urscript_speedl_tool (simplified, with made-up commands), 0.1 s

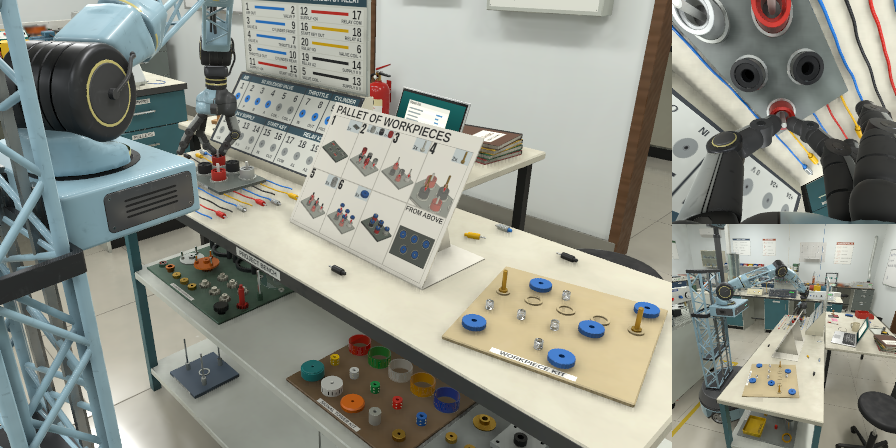R -353 498 1677, -7 100 0, -100 -7 -5, 4, tips 0 -15 175, 30 101 174, 0 12 178, -30 100 174. Base. Camera 566, 0 41 91, 100 1 0

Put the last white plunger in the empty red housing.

speedl(in_tool([0.000, 0.000, 0.000, 0.00, 0.00, 0.00]), a=5)
rq_move(246)
set_thumb([0.000, 0.000, 0.000])
set_index([0.000, 0.000, 0.000])
set_middle([0.000, 0.000, 0.000])
set_ring([0.000, 0.000, 0.000])
set_base([0.000, 0.000, 0.00])
